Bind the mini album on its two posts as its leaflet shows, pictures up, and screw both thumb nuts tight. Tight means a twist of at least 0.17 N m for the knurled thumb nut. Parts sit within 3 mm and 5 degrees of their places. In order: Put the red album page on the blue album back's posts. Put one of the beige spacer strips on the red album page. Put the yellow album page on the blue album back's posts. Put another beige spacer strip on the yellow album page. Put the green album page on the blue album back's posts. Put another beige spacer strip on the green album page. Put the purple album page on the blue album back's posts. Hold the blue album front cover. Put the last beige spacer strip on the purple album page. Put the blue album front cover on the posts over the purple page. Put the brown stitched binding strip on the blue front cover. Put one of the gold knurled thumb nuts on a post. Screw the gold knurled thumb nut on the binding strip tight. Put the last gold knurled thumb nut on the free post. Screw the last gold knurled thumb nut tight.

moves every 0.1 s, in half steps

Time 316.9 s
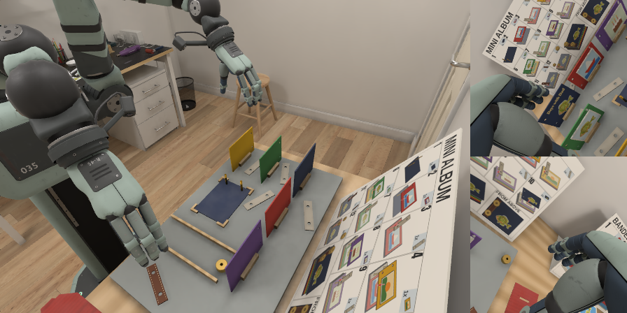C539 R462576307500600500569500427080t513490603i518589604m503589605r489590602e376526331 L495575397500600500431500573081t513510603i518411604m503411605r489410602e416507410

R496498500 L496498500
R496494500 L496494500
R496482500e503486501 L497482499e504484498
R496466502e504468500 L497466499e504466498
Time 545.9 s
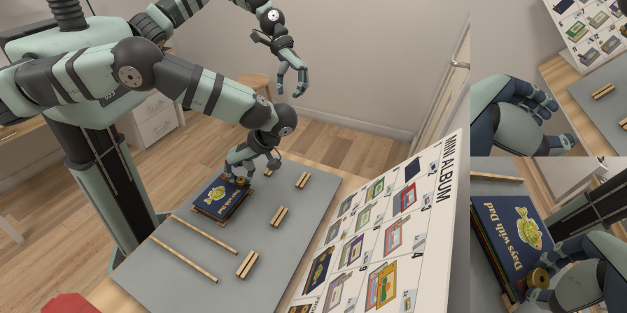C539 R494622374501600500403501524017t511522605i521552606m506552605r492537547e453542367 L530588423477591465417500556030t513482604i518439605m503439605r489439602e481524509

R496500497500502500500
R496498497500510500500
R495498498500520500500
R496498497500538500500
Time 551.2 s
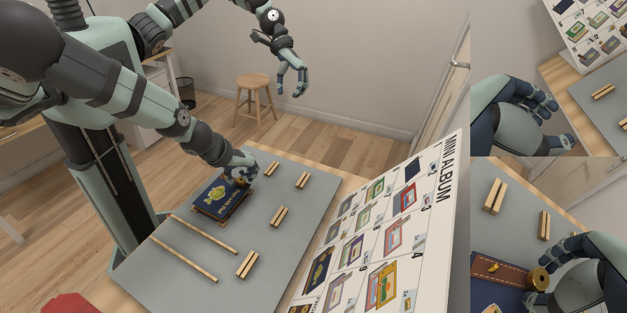C539 R494622374500600499583501556033t513516604i520562605m505562606r492534555e433522334 L530588423477591465417500556030t513482604i518439605m503439605r489439602e481524509

R497500499501382502500
R496500500501384502500
R496500500500384500500
R496500500500384500500
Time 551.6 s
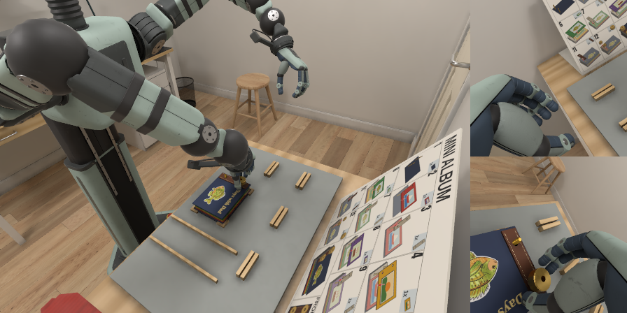C539 R494622374500600499513501599033t513516604i520562605m505562606r492534555e440528338 L530588423477591465417500556030t513482604i518439605m503439605r489439602e481524509

R496498500501384502500
R494498501501386502500
R494498501498386501500
R495498498498386501500
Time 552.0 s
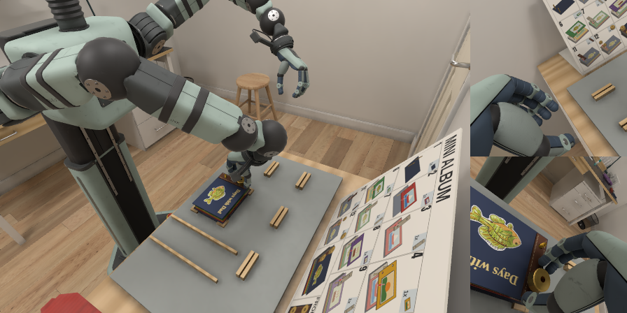C539 R494622374501600500434501575033t513516604i520562605m505562606r492534555e450538353 L530588423477591465417500556030t513482604i518439605m503439605r489439602e481524509

R495498498499398503500
R495498498501424502500
R495498498500454500500e507514532
R495500498500480500500
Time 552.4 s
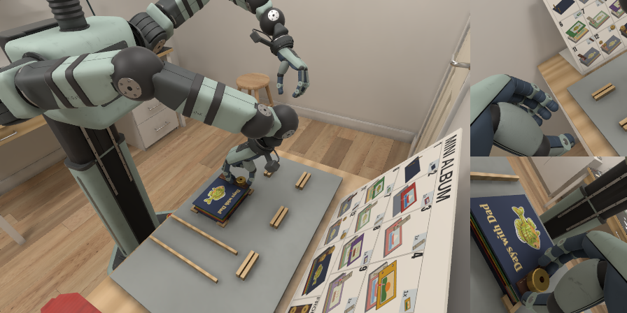C539 R494622374500600500404500527033t513516604i520562605m505562606r492534555e453544364 L530588423477591465417500556030t513482604i518439605m503439605r489439602e481524509

hold
R496500500500500500500
hold
Rt500502500i500498500m500497500
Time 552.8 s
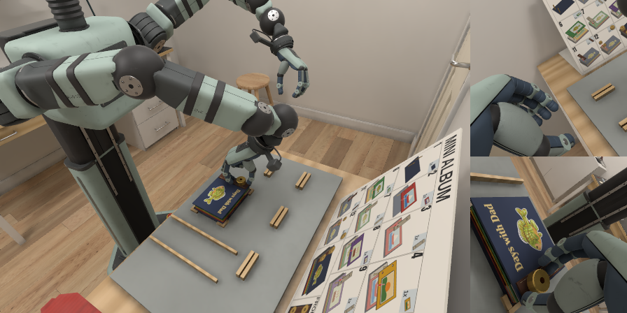C539 R494622374500600500403500524033t513516604i520562605m505562606r492534555e454545365 L530588423477591465417500556030t513482604i518439605m503439605r489439602e481524509

Rt500505500i500496500m500494500
Ri500496500
Rt500504500i500496500m500494500
Rt500499500i500496500m500494500
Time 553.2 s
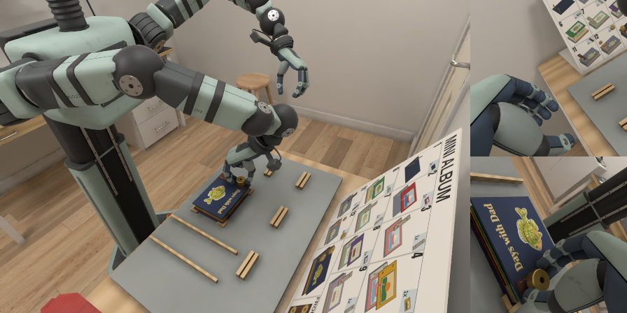C539 R494622374500600500403500524023t513520605i520557605m505555606r492534555e454545365 L530588423477591465417500556030t513482604i518439605m503439605r489439602e481524509

Ri500496500m500494500
Ri500496500m500494499
R496498497i500496500m500500499
R497498499500504500500i500496500
